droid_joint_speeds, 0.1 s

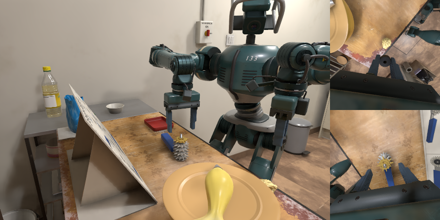R joints 100 7 -96 74 -79 88 0, 493 22 127, 0 0 -100, 92 -39 0, 74. L joints 115 63 -105 106 103 -94 141, 430 313 167, 0 0 -100, -99 -17 0, 28. Torso joints 354. Base. Camera 986 484 414, -64 -70 -32, -74 67 0

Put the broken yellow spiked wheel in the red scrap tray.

[-0.07, 0.00, -0.04, 0.03, -0.05, -0.07, 0.02, 0.33, 0.00, 0.00, 0.00, 0.00, 0.00, 0.00, 0.00, 1.00, 0.000, 0.000, 0.000, 0.00]
